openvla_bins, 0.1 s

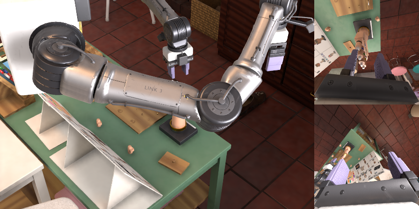R 302 -138 1275, 2 72 69, 14 69 -71, 94. L 76 -120 1666, 5 76 65, 92 -28 26, 42. Camera 1350, -2 -72 -69

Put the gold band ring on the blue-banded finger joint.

128 128 128 128 128 128 255 124 127 139 126 138 136 115
